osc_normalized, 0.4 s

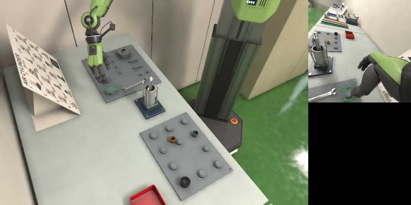R 416 -549 133, -7 23 -97, 99 15 -3, 64, tips 15 7 124, 24 86 125, 7 87 125, -10 40 66. Base. Camera 1123 -170 881, -62 -14 -77, -26 97 3

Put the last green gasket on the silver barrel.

[0.008, -0.005, -0.182, -0.032, 0.050, -0.385, -0.34, 0.000, 0.000, 0.000, 0.000, 0.000, 0.000, 0.000, 0.000, 0.000, 0.000, 0.000, 0.000, 0.000, 0.000, 0.000]
